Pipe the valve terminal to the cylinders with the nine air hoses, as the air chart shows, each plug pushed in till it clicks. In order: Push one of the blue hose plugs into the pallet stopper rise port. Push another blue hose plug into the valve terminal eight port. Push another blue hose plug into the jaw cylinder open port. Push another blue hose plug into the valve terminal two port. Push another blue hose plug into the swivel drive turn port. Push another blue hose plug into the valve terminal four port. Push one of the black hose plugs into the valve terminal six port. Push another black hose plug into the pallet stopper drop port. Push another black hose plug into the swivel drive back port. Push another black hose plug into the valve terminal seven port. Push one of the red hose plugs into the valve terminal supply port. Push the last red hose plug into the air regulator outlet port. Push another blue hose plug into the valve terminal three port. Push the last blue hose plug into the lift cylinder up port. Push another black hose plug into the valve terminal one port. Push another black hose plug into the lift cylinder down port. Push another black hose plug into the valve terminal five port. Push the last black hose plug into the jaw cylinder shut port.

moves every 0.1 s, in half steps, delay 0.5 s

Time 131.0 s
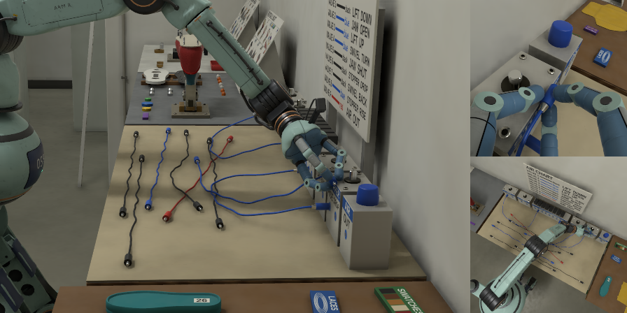C516 R547609608542541419410530468013t500486646i513507645m487508646e455528672

Rt500506497i488493494m510494494
Rt500512494i481489489m517490490
R503504499t500513493i479488487m519489488
Ri478488486m517489488
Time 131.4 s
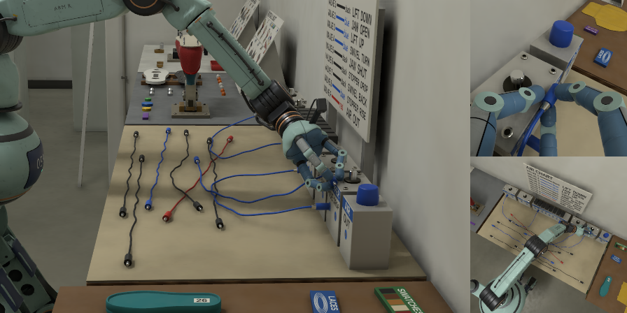C516 R547609608542540419410530469013t500487645i514508646m488507646e456528672

R503502499m516489489
hold
R502502501
R499500502
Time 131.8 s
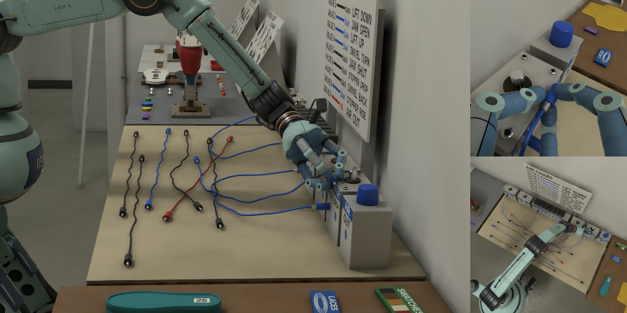C516 R547609608542540419410530469011t500488645i514508646m489507645e456528672

R494498501
R490492501
R491490499t500507496i485494492m510493494
Ri486494492
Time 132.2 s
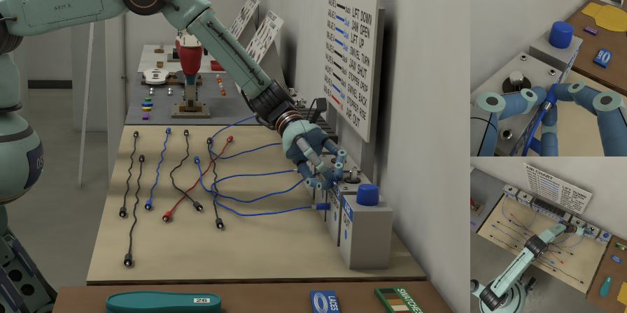C516 R547609608542540419410530469010t500489645i514507646m490506645e455528672

hold
Rm511494494
hold
R497498501
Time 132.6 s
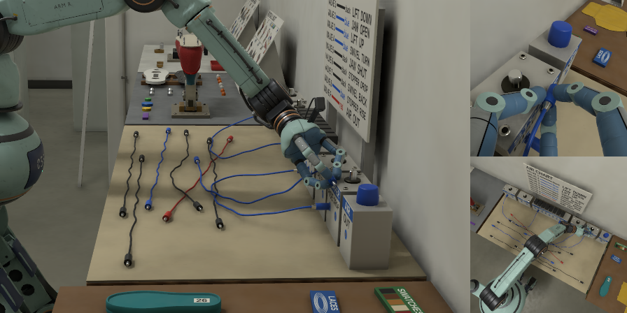C516 R546608608542541419410530468009t500488645i513506645m490506645e455525672

R492496502500496500500
R483492504496490502500
R473488505492486505500
R469488509490480505500
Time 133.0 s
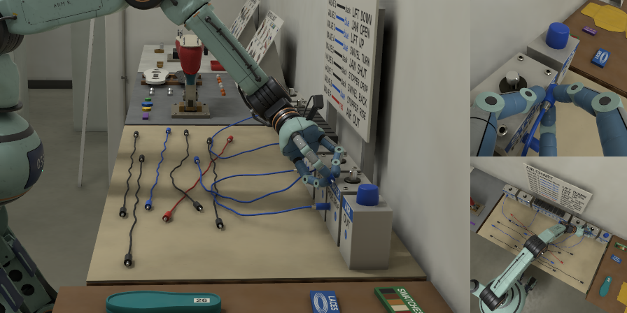C516 R545608608542541419410530468010t500488645i512507645m489505645e455525672

R469490516487474506500
R472496522486470508500
R475502525483470508500
R478508524483470508500t500509495i486492492m512493493
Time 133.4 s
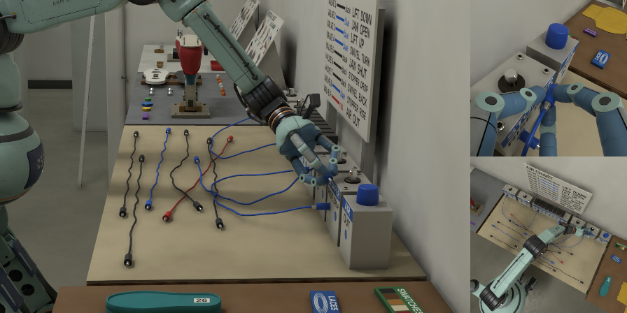C516 R543606608546540420411528463010t500488645i512507645m489505645e453520672

R482512524486470508500t500508496i487493493m511494494
R485514524486472508500
R485514524484472507500
R487514528484470507500
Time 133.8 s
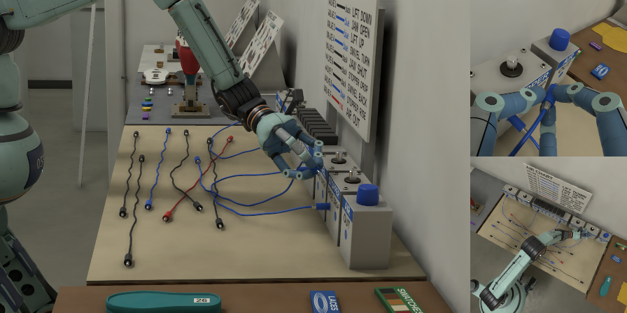C516 R537605612559534427420519444010t500488645i512507645m489505645e450512671

R490516527486470508500t500510495i485491491m514493492
R490518527485470509500t500509496i486492492m513494493
R492520528483468508500t500511494i485491490m514493491
R492518531484468507500t500512494i483490489m516491490
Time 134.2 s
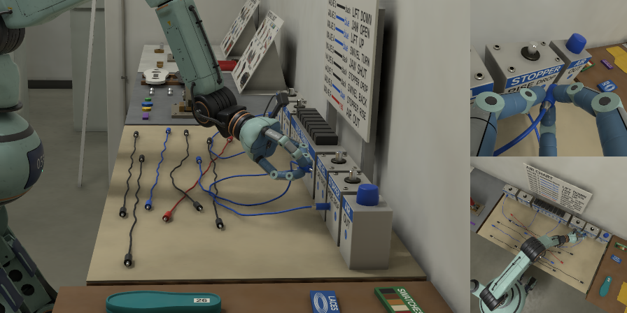C516 R533607618571531437432508428010t500488645i512507645m489505645e449511670

R494516529486470508500t500513493i482489488m517491489
R494516529486470508500
R492518531486470508500
R493518533486470508500t500513493i481489488m519490488
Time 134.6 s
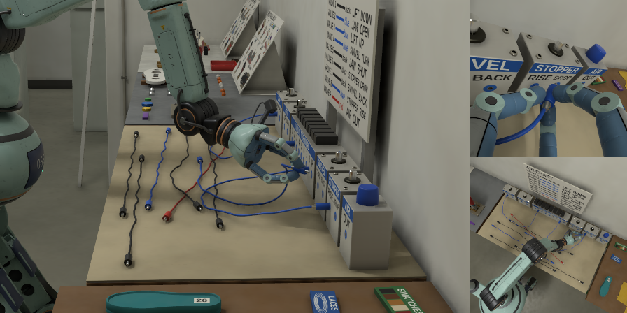C516 R531611625583529453452493412009t500488645i512507645m489505645e448512666

R495518535484470507500
R500518533484470507500
R502520534485468509500t500509495i486492492m514493492
R503520533485468509500t500510495i485492491m515493491
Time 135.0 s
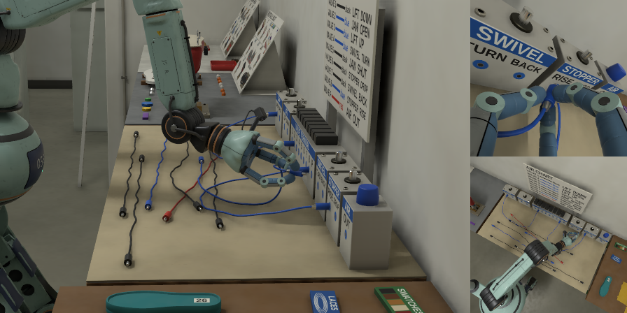C516 R530614632591529469474481405009t500488645i512506645m489505645e448514663

R506520525486470508500t500512494i483491490m517492490
R511520516486472508500t500514493i481489488m519490488
R518520509489476507500
R521516504491480504500t500512494i483490489m517491490
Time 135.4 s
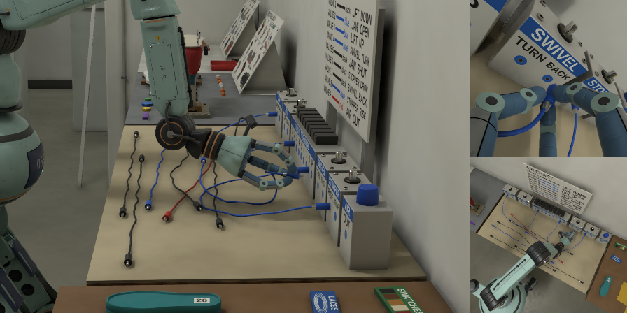C516 R529618639594531484494470405008t500488645i512506645m489505645e448515661

R519510500493488503500t500511494i484491490m516492491
R514506500496494502500t500509496i487493493m513494493
hold
R502500501
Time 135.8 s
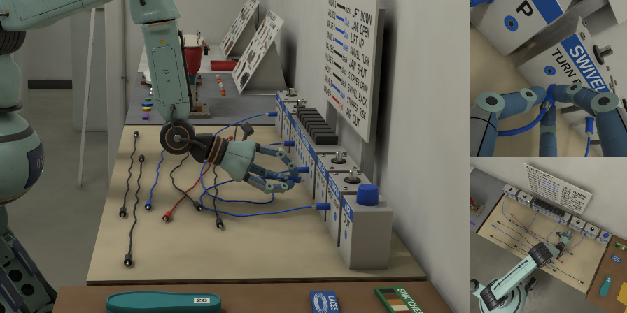C516 R531623646593536501517459410009t500488645i512507645m489505645e448517659

Ri486492492m514493492
hold
R501500498502500497500t500512493i483490489m517491490
R504504498502498489500t500513493i482490489m518491489
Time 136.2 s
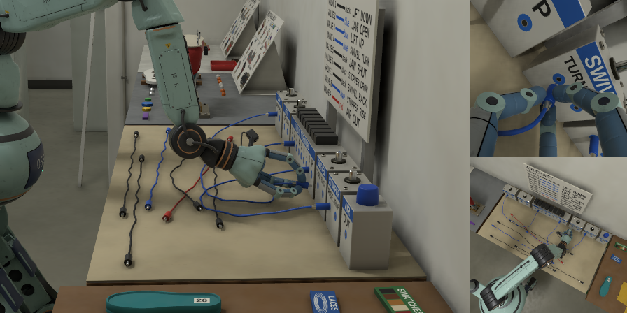C516 R535625646592539509527455415009t500488645i512507645m489505645e449520657

R507506497501498484500i482490488
R507506497501498484500
R507502497501498487500
R507502500
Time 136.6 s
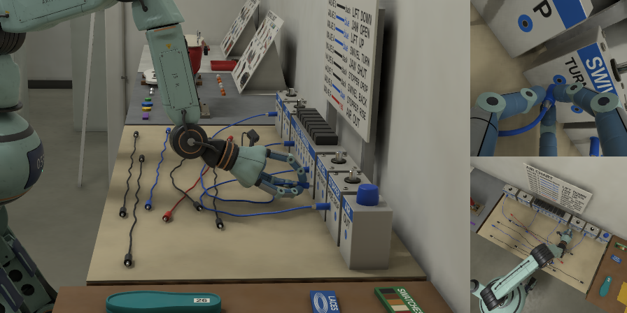C516 R535625647592539509527455415009t500488645i512507646m489505645e449520657

R507502500
R507500500
hold
R504500500
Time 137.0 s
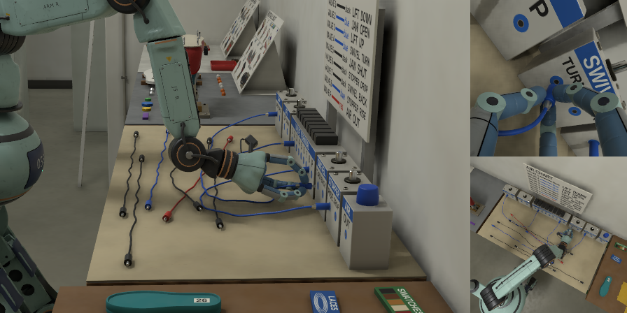C516 R537626646595528511523453415008t500488645i512507645m490505645e450527655

R507500500
R509500501t500515492i479489487m520489487
Rt500517490i477487484m523488484
Rt500519489i475486482m525487482
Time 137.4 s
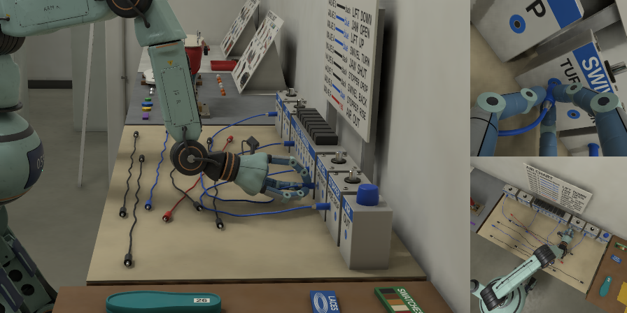C516 R538626646596527511523453415008t500488645i512506645m490505645e451528655

hold
hold
R507500500
R510500499
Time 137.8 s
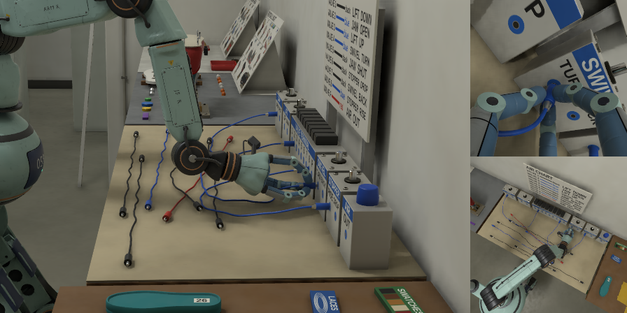C516 R538626646596527511523453415008t500488645i512506645m490505645e451528655

R513498501
R515498502
R516498501
R516500501
hold
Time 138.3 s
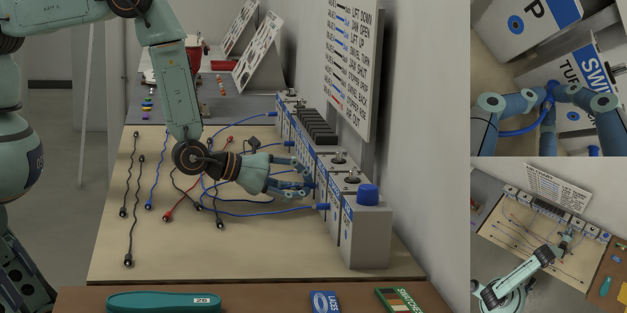C516 R539626646596527511523453415008t500489645i511506645m490505645e451528655

R510498499
hold
hold
R507498500
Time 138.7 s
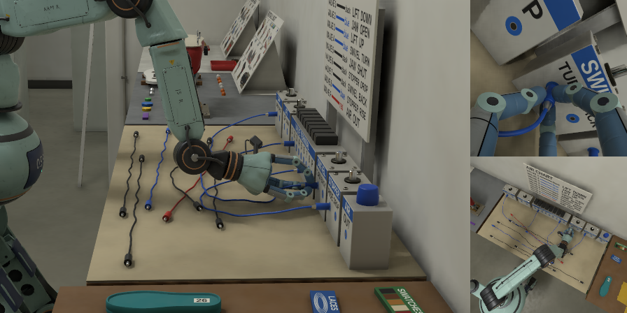C516 R540626646596527511523453415008t500489645i511506645m490505645e451528655

R504500500
R503500499
R501500498
R497500498
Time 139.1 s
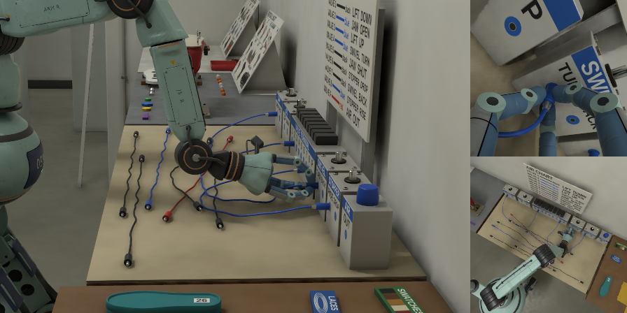C516 R540626646596527511523453415008t500488645i511506645m490504645e451529655

R496500500
R496500500t500517490i477487484m522488484
Rt500519489i475486482m525487482
hold
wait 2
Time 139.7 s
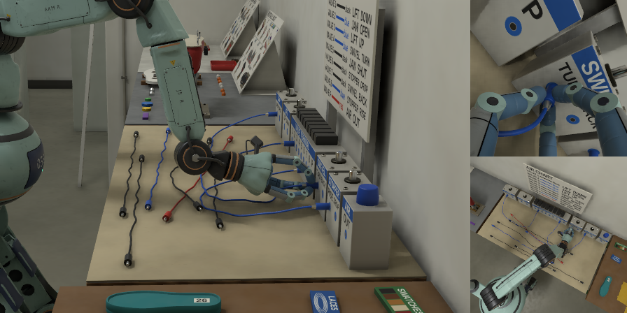C516 R540626646596527511523453415008t500488645i511506645m490505645e451528655

R497498498t500517490i477487484m522488484
Rt500507496i488493493m511494493
R490498496t500496500i501501499m498502500
R479496499t500492501i506504501m493505501
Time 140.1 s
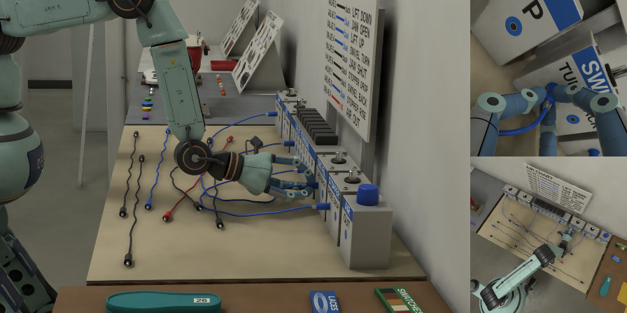C516 R540626646596527511523453415008t500489645i511506645m490505645e451528655

R461488502500498500500t500492501i506504501m493506501
R452474508499494502500t500493501m493505501
R460454515496482502500m497502501
R468436520495472504500t500499500i501500500
R477438526494466506500t500501500m501499500
R481448530494464506500t500502500
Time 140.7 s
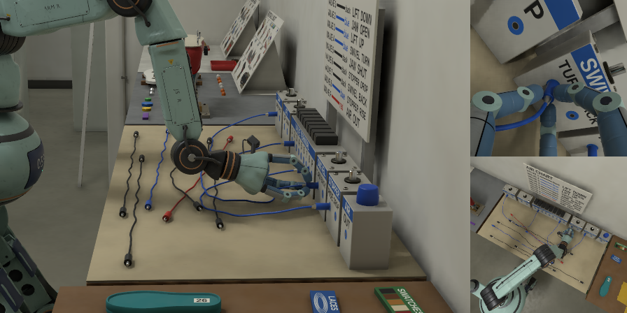C516 R535625646596527511524453415019t500482646i515509646m485509646e450526654

R478466538494464506500
R472484544494464506500
R467494548492464505500
R463500555494464506500
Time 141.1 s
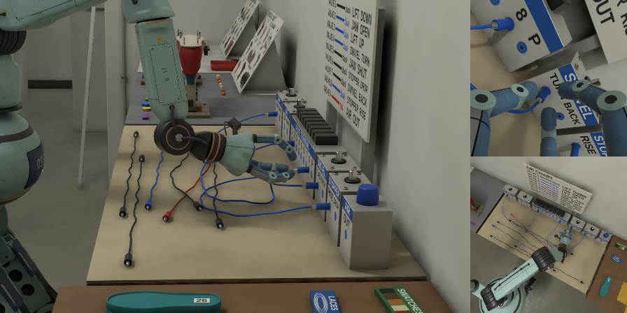C516 R528614650592530524536451420026t500478647i518510647m482511647e446516653

R459500562494464506500
R458498566494464506500
R460500567494464506500
R461506570494464506500
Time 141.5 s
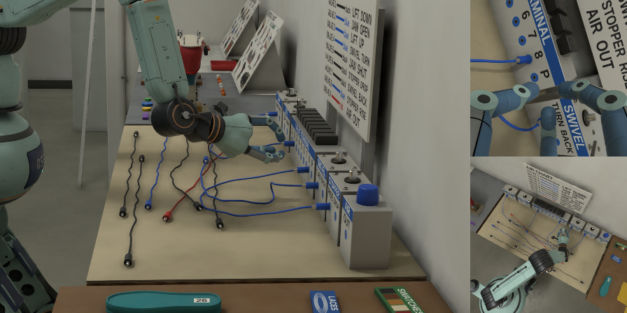C516 R521608661580536548560449438024t500480646i518510646m483510646e441507652

R461508573494464506500
R459508576494464506500
R458510578494466506500
R458512578494466506500
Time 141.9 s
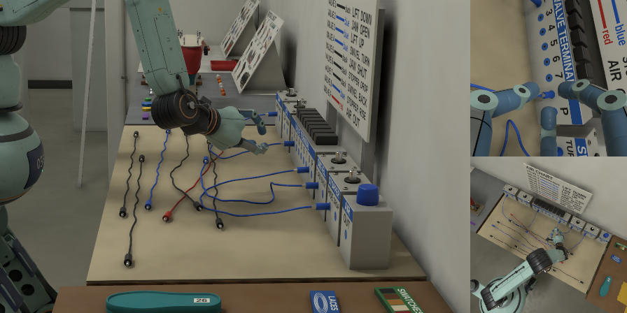C516 R513608674566541563574450455024t500480646i518510646m483510646e440505654

R458512575494466506500
R457514572494466506500
R459518573494466506500
R460524574494466506500
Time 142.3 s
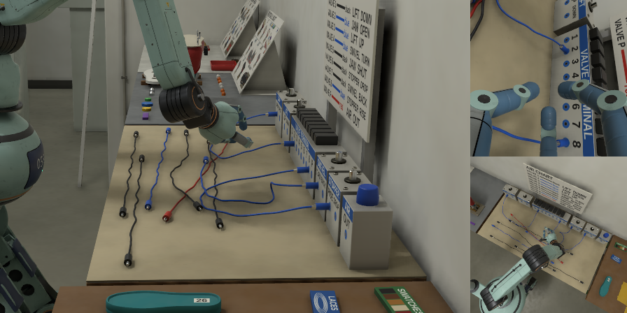C516 R502610693543547577585451481024t500480646i518510646m483510646e442503662

R465540570494470506500
R472552560495476504500
R480554544496482502500
R486550529497486501500
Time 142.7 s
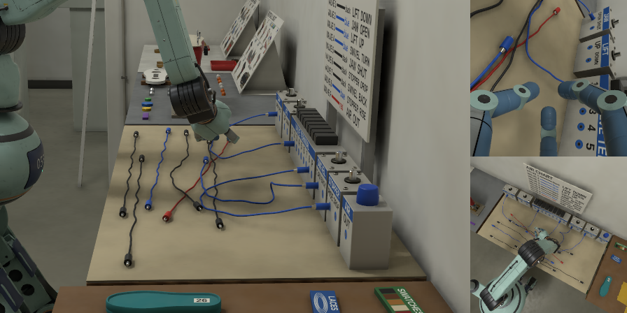C516 R494613707524551582589454503024t500480646i518510646m483510646e443502667

R491536518499492502500
R493524512499496502500
R497512505
hold
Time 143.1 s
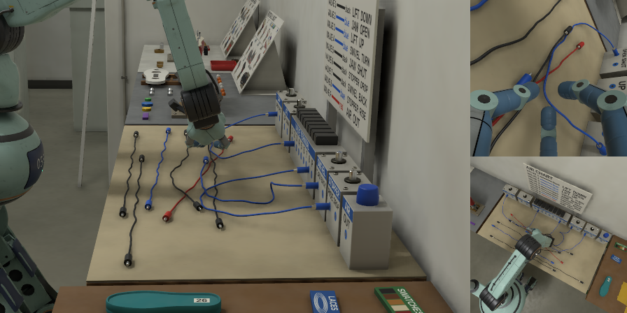C516 R486623722505555583588458523024t500480646i518510646m483510646e448507676

hold
hold
hold
R502504501
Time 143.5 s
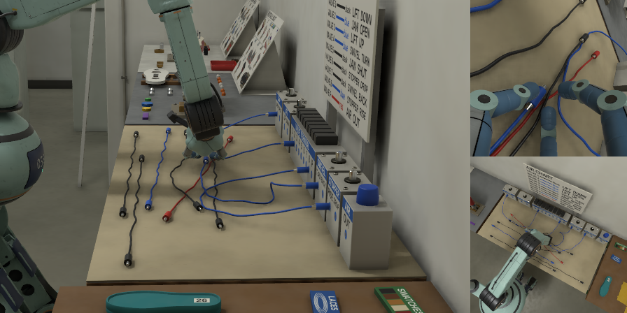C516 R484630725500556583587459528024t500480646i518510646m483510646e451514679

R499506502
R493506500
R489506498
R489504498
R490504501
R490504501
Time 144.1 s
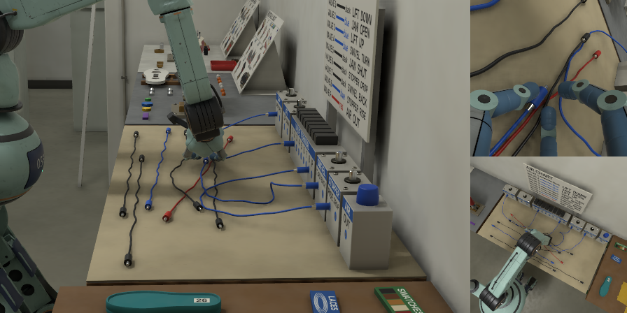C516 R484631726500556583587459528024t500480646i518510646m483510646e452515679

R490504501
R490502501
R490502501
R490500501
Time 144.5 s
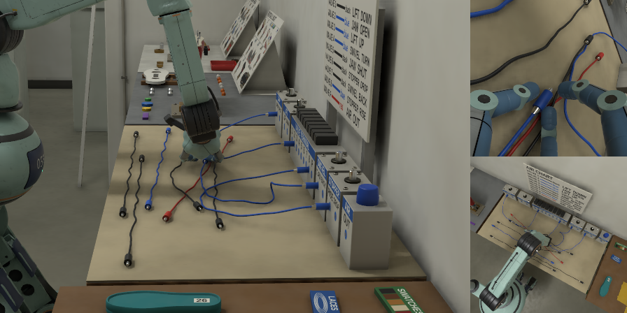C516 R482632725500556583587459528024t500480646i518510646m483511646e452515679

R488498500
hold
R497500501
hold
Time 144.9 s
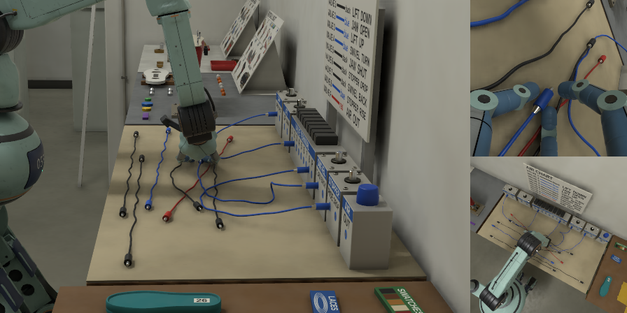C516 R480632726500556583587459528024t500480646i518510646m483510646e452515679

hold
R500500500
R503500502
R508500503
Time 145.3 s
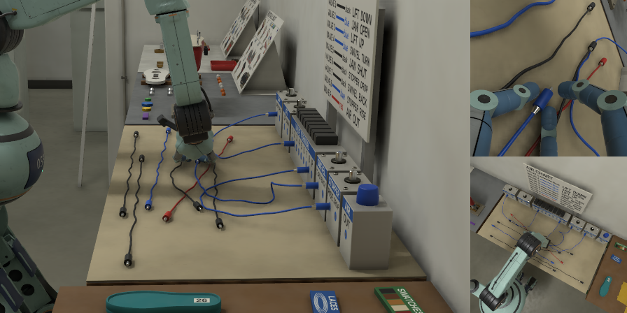C516 R478632726500556583587459528024t500480646i518510646m483510646e451514679

R508502503
R506504502
hold
R500502500
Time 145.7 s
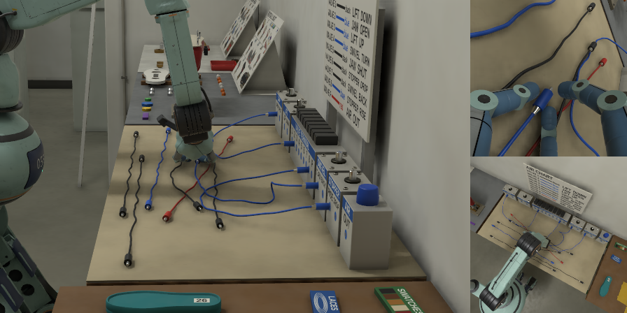C516 R478632726500556583587459528024t500480646i518510646m483510646e451514679

R499504502
R499506502
hold
R500502500502500501500
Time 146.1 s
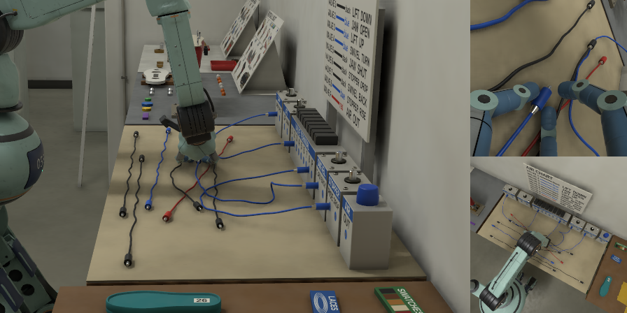C516 R479633726500556583587459528024t500480646i518510646m483510646e452515679

hold
hold
R499504502t500504500i496498500m502497500
hold
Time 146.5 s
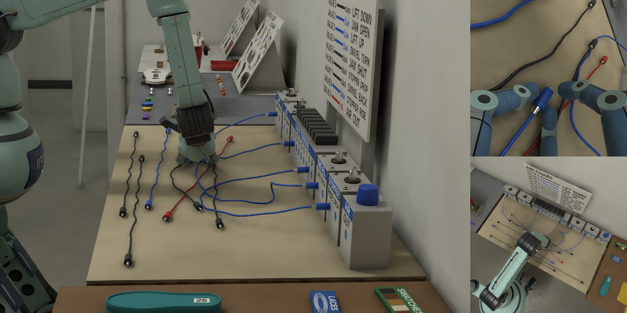C516 R479633726500556583587459528024t500480646i518510646m484511646e452516679

R502504501t500504500i496498500m503497500
Rt500504500i496498500m503497500
Ri496498500m502497500
Rt500502499i497498499m502497499
Rt500506497i493496496m506494496
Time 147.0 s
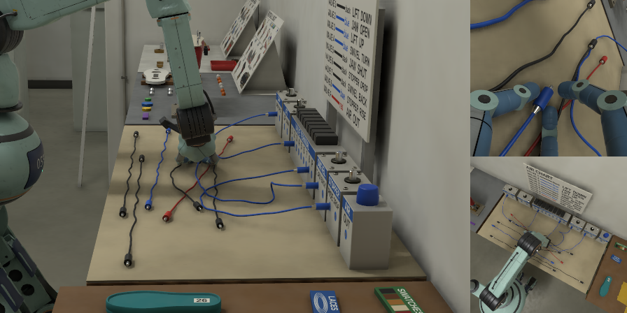C516 R479634726500556583587459528021t500482646i517509646m485511646e452516679

hold
Rt500506498m506494497
Ri498499499
hold
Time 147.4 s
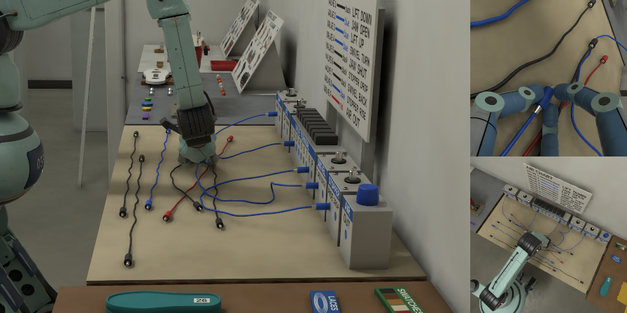C516 R480634726500556583587459528013t500486647i512507647m488509647e452517679

hold
hold
R497494501
R497484501
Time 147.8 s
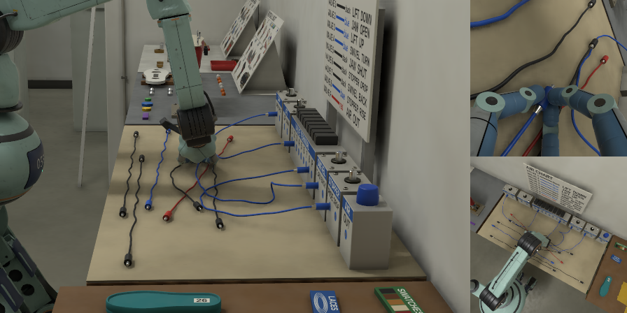C516 R480634726500556583587459528007t500487646i506503643m490509646e452517679

R502466501499500497500
R506452506502500494500
R517446518501498487500
R530446528500498477500
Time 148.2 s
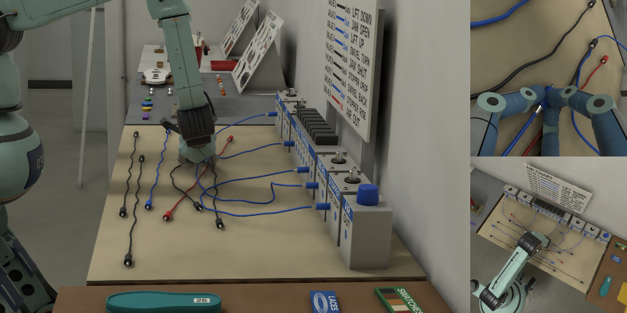C516 R479634726500556583587459528006t500487646i506503643m490509646e452516679

R541448533502500471500
R548452533503500469500
R554456534503498469500
R556458535504498472500
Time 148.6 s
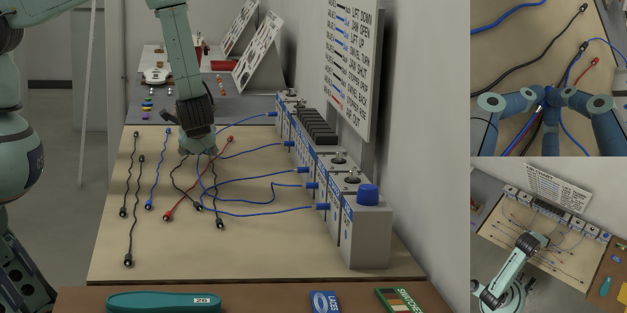C516 R480627727501555583586457528006t500487647i506503643m490509646e450511679

R554462539503500473500
R552464537502502475500
R556464535502500478500
R561464534502500478500
